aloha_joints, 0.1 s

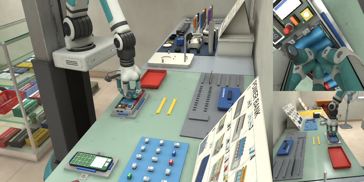R joints 20 17 135 5 30 -125, 402 -115 804, -1 5 -100, -18 98 5, 7, tips 0 -16 145, 10 -5 144, 7 8 145, -6 7 145, -11 -5 144. Torso joints 597. Base. Camera 972 -1015 1343, -46 77 -44, 87 48 -7
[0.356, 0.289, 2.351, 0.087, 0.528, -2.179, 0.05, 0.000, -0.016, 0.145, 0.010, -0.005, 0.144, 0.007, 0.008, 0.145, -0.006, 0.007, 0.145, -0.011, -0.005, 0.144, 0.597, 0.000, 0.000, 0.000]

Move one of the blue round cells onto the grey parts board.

[0.351, 0.292, 2.344, 0.084, 0.544, -2.172, 0.15, 0.000, -0.028, 0.146, 0.024, -0.008, 0.146, 0.015, 0.020, 0.146, -0.014, 0.020, 0.146, -0.025, -0.008, 0.146, 0.597, 0.000, 0.000, 0.000]
